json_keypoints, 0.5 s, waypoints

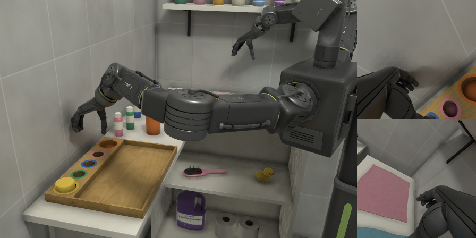R 482 -332 234, 0 0 -100, 100 0 0, 81, tips 13 -10 103, 18 89 104, 3 90 105, -11 90 102, -24 88 86. L 562 458 123, 5 3 -100, -91 -42 -6, 61, tips 13 -2 105, 18 -76 105, 3 -76 105, -10 -76 102, -23 -78 91. Base. Camera -192 1007 538, 56 -73 -39, -79 -62 2
{"right": {"points": [482.2, -331.9, 354.3, 431.6, -332.1, 234.4, 532.2, -332.1, 234.2], "thumb": [12.5, -10.3, 103.3], "index": [17.8, 89.0, 104.3], "middle": [3.3, 89.6, 105.3], "ring": [-10.6, 89.9, 102.2], "little": [-23.7, 87.8, 85.8]}, "left": {"points": [555.7, 454.3, 243.3, 525.1, 440.7, 121.1, 598.8, 474.6, 125.9], "thumb": [12.9, -2.2, 104.6], "index": [17.9, -76.2, 105.3], "middle": [3.1, -76.0, 105.1], "ring": [-10.5, -76.4, 102.3], "little": [-23.4, -78.0, 90.7]}, "base": [0.0, 0.0, 0.000]}

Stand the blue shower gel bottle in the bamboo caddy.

{"right": {"points": [482.2, -332.8, 354.1, 431.8, -332.8, 234.2, 532.4, -332.8, 234.1]}, "left": {"points": [636.9, 267.2, 248.0, 613.1, 255.9, 124.1, 686.5, 289.4, 133.6], "thumb": [13.1, -1.8, 104.5], "index": [17.8, -77.0, 105.2], "middle": [3.1, -75.8, 105.1], "ring": [-10.4, -76.5, 102.3], "little": [-23.2, -77.4, 90.9]}}
